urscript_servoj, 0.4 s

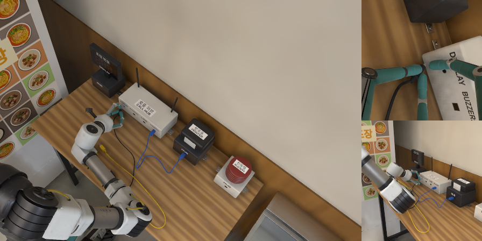R joints 32 33 -74 113 -14 -68 134, 606 -33 18, 80 13 -58, 42 -81 41, 12, tips 0 -6 199, 17 10 199, -9 6 200. Torso joints 366. Base. Camera -18 -569 1335, 48 18 -86, 49 -86 10
servoj([0.5557, 0.5833, -1.2917, 1.9710, -0.2405, -1.1927, 2.3436])
rq_move(238)
set_thumb([0.000, -0.006, 0.199])
set_index([0.017, 0.010, 0.199])
set_middle([-0.009, 0.006, 0.200])
set_torso([0.366])
set_base([0.000, 0.000, 0.0000])

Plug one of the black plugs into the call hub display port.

servoj([0.5410, 0.5896, -1.2930, 1.9721, -0.2528, -1.1875, 2.3501])
rq_move(255)
set_thumb([0.000, 0.000, 0.197])
set_index([0.018, 0.010, 0.199])
set_middle([-0.007, 0.002, 0.199])
